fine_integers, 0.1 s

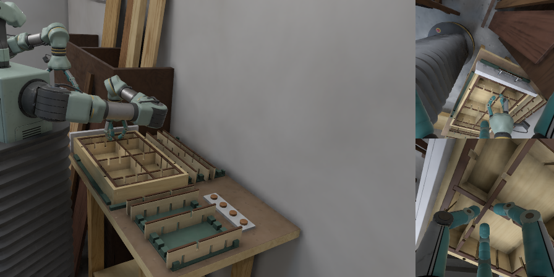R 480 -88 89, 7 6 -100, -48 -87 -9, 28, tips 0 -17 147, 22 12 147, -21 12 147. L 423 171 265, 0 -1 -100, 89 45 0, 142, tips 0 109 127, 95 -55 129, -95 -55 129. Base. Camera -713 -1085 715, 85 38 -37, 44 -89 11
48048,-8756,8874,-29649,7589,-809,2832,0,-1725,14673,2161,1206,14655,-2137,1192,14658,42305,17120,26489,16490,26701,-72,14210,0,10919,12702,9487,-5488,12902,-9489,-5484,12902,0,0,0

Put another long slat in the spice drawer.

47919,-8784,9743,-30054,6994,-608,2809,0,-1734,14696,2114,1223,14601,-2117,1194,14662,42312,17134,26488,16490,26704,-62,14210,0,10930,12690,9573,-5547,12802,-9575,-5543,12802,-4,-7,-6
